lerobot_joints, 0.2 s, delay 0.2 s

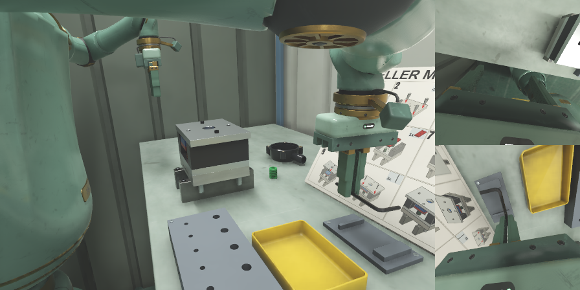R joints 91 28 -93 75 -123 98 -69, 569 -167 90, -3 2 -100, -100 6 3, 5. L joints 42 87 -18 136 145 -126 93, 320 357 235, 0 -3 -100, 0 -100 3, 97. Torso joints 303. Base. Camera 265 -479 287, 26 92 -27, 95 -29 -7
{"right_j1.pos": 90.6, "right_j2.pos": 28.0, "right_j3.pos": -92.7, "right_j4.pos": 75.0, "right_j5.pos": -123.2, "right_j6.pos": 98.5, "right_j7.pos": -69.2, "right_grip.pos": 4, "left_j1.pos": 41.8, "left_j2.pos": 87.0, "left_j3.pos": -18.0, "left_j4.pos": 135.7, "left_j5.pos": 145.1, "left_j6.pos": -125.9, "left_j7.pos": 92.8, "left_grip.pos": 88, "t1.pos": 303.5, "forward.pos": 0.0, "left.pos": 0.0, "turn_left.pos": 0.0}

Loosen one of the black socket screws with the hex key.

{"right_j1.pos": 90.7, "right_j2.pos": 28.3, "right_j3.pos": -89.7, "right_j4.pos": 75.5, "right_j5.pos": -120.2, "right_j6.pos": 101.4, "right_j7.pos": -62.4, "right_grip.pos": 0, "left_j1.pos": 51.4, "left_j2.pos": 77.7, "left_j3.pos": -23.6, "left_j4.pos": 135.4, "left_j5.pos": 151.2, "left_j6.pos": -134.4, "left_j7.pos": 104.8, "left_grip.pos": 83, "t1.pos": 303.5, "forward.pos": 0.1, "left.pos": 0.2, "turn_left.pos": 0.0}
